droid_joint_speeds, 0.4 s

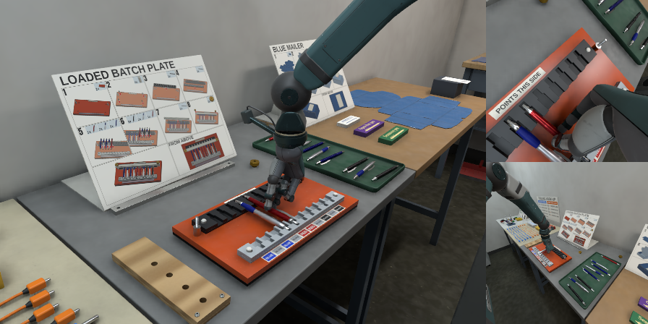R joints 60 53 88 43 122, 356 -472 41, 57 3 -82, -82 7 -57, 1, tips 16 32 125, 16 53 126, 7 43 68. Torso joints 727. Base. Camera 930 -78 460, -69 -58 -42, -66 75 5

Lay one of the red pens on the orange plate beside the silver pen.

[0.00, 0.01, -0.01, 0.00, 0.00, 0.88, -0.001, -0.029, 0.000, -0.004, 0.027, 0.000, 0.000, 0.000, 0.003, 0.000, 0.000, 0.000, 0.000]
